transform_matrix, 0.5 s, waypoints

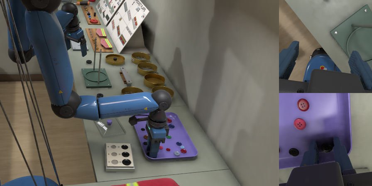R 464 -304 21, 0 0 -100, -17 -99 0, 30. L 353 408 121, 21 15 -97, 57 -82 0, 94. Base. Camera -87 -1219 870, 39 77 -50, 91 -39 12
right matrix: 0.986 -0.167 0.000 0.464 -0.167 -0.986 0.003 -0.304 0.000 -0.003 -1.000 0.021; gripper: 0.030
left matrix: 0.793 0.573 0.208 0.353 0.554 -0.820 0.146 0.408 0.254 0.000 -0.967 0.121; gripper: 0.094
base: 0.000 0.000 0.000

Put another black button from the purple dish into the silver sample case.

right matrix: 0.986 -0.167 0.001 0.465 -0.167 -0.986 0.003 -0.305 0.001 -0.003 -1.000 0.015; gripper: 0.027
